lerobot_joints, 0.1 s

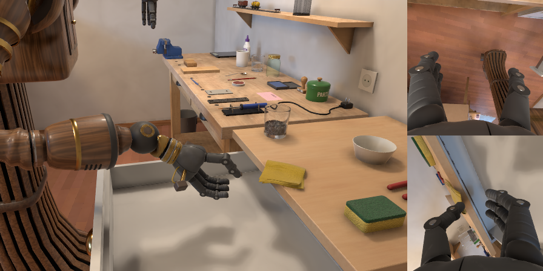R joints -24 42 113 -9 -36 -109, 519 -458 892, 85 -22 -49, -40 36 -85, 39, tips 0 -29 145, 23 28 146, 0 28 147, -23 28 146. L joints -10 141 121 -47 58 -68, 435 370 1192, 0 0 -100, 0 -100 0, 126, tips 0 76 145, 23 -74 147, 0 -74 147, -23 -74 147. Torso joints 810. Camera 280 -1101 1315, 24 88 -41, 97 -25 1
{"right_j1.pos": -23.8, "right_j2.pos": 42.2, "right_j3.pos": 113.0, "right_j4.pos": -8.9, "right_j5.pos": -36.3, "right_j6.pos": -109.2, "right_grip.pos": 31, "right_thumb_x.pos": 0.0, "right_thumb_y.pos": -29.1, "right_thumb_z.pos": 144.5, "right_index_x.pos": 23.0, "right_index_y.pos": 27.6, "right_index_z.pos": 146.3, "right_middle_x.pos": 0.0, "right_middle_y.pos": 27.8, "right_middle_z.pos": 146.7, "right_ring_x.pos": -23.0, "right_ring_y.pos": 27.9, "right_ring_z.pos": 146.4, "left_j1.pos": -9.9, "left_j2.pos": 140.9, "left_j3.pos": 120.5, "left_j4.pos": -47.4, "left_j5.pos": 57.6, "left_j6.pos": -67.7, "left_grip.pos": 100, "left_thumb_x.pos": 0.0, "left_thumb_y.pos": 75.8, "left_thumb_z.pos": 144.9, "left_index_x.pos": 23.0, "left_index_y.pos": -74.1, "left_index_z.pos": 146.5, "left_middle_x.pos": 0.0, "left_middle_y.pos": -74.1, "left_middle_z.pos": 146.5, "left_ring_x.pos": -23.0, "left_ring_y.pos": -74.1, "left_ring_z.pos": 146.5, "t1.pos": 809.6}

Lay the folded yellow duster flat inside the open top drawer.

{"right_j1.pos": -18.6, "right_j2.pos": 39.8, "right_j3.pos": 103.9, "right_j4.pos": -15.1, "right_j5.pos": -25.1, "right_j6.pos": -118.6, "right_grip.pos": 32, "right_thumb_x.pos": 0.0, "right_thumb_y.pos": -29.5, "right_thumb_z.pos": 144.6, "right_index_x.pos": 23.0, "right_index_y.pos": 27.2, "right_index_z.pos": 146.2, "right_middle_x.pos": 0.0, "right_middle_y.pos": 28.1, "right_middle_z.pos": 146.8, "right_ring_x.pos": -23.0, "right_ring_y.pos": 28.2, "right_ring_z.pos": 146.5, "left_j1.pos": -9.9, "left_j2.pos": 140.8, "left_j3.pos": 120.5, "left_j4.pos": -47.4, "left_j5.pos": 57.6, "left_j6.pos": -67.8, "left_grip.pos": 100, "left_thumb_x.pos": 0.0, "left_thumb_y.pos": 75.8, "left_thumb_z.pos": 144.9, "left_index_x.pos": 23.0, "left_index_y.pos": -74.1, "left_index_z.pos": 146.5, "left_middle_x.pos": 0.0, "left_middle_y.pos": -74.1, "left_middle_z.pos": 146.5, "left_ring_x.pos": -23.0, "left_ring_y.pos": -74.1, "left_ring_z.pos": 146.5, "t1.pos": 809.7}
